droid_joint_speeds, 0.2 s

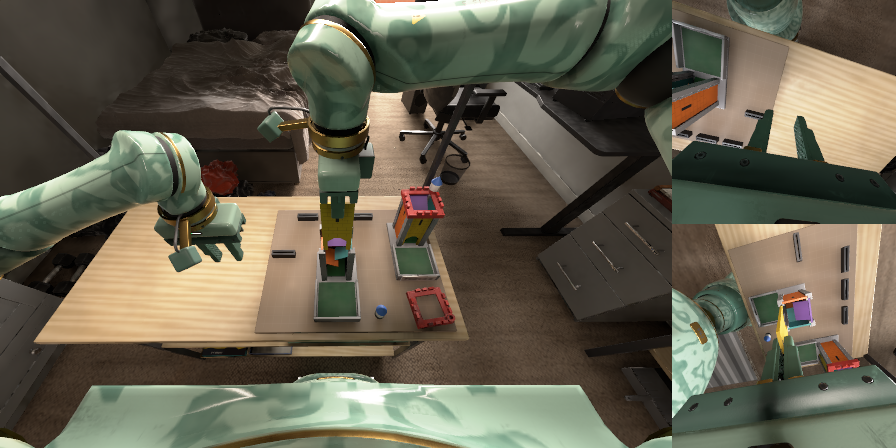R joints 114 14 -95 107 -105 102 -32, 377 -3 306, 0 0 -100, 100 1 0, 3. L joints 66 52 -61 134 129 -133 128, 346 208 208, 0 0 -100, -6 100 0, 30. Torso joints 358. Base. Head 0 53. Camera 133 0 587, 60 0 -80, 0 -100 0

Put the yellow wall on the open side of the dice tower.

[-0.05, -0.01, -0.03, 0.01, -0.04, -0.04, 0.04, 1.00, 0.00, 0.00, 0.00, 0.00, 0.00, 0.00, 0.00, 0.72, 0.000, 0.000, 0.000, 0.00, 0.00, 0.00]
